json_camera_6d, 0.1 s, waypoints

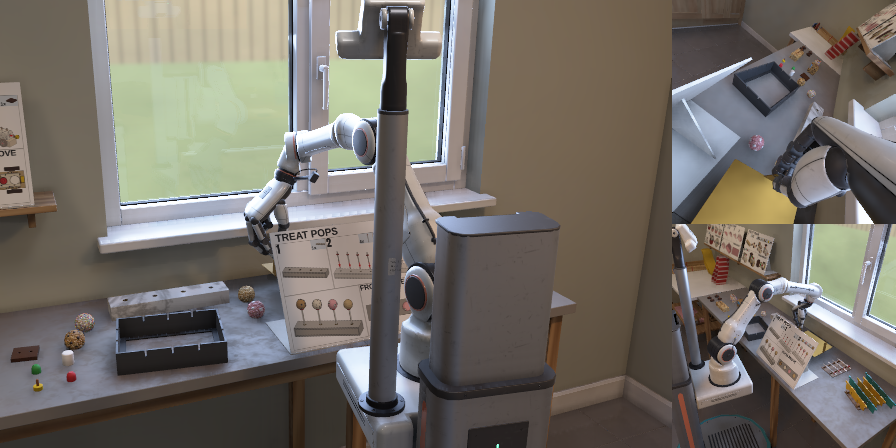R -169 73 1982, 16 91 39, -88 31 -35, 0, tips 21 56 176, 31 73 178, 11 74 176, -14 60 79, -31 59 72. Base. Camera 832, 2 -95 -30
{"arm": {"position": [-0.169, 0.073, 1.982], "rotation": [0.441, 0.284, -0.852, -0.883, 0.310, -0.353], "gripper": 0.000, "thumb": [0.021, 0.056, 0.176], "index": [0.031, 0.073, 0.178], "middle": [0.011, 0.074, 0.176], "ring": [-0.014, 0.060, 0.079], "little": [-0.031, 0.059, 0.072]}, "base": [0.000, 0.000, 0.000]}

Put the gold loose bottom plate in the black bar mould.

{"arm": {"position": [-0.218, 0.062, 1.947], "rotation": [0.443, 0.280, -0.852, -0.885, 0.290, -0.365], "gripper": 0.000, "thumb": [0.027, 0.094, 0.158], "index": [0.028, 0.053, 0.169], "middle": [0.008, 0.060, 0.168], "ring": [-0.014, 0.060, 0.079], "little": [-0.030, 0.059, 0.072]}, "base": [0.001, -0.001, -0.001]}
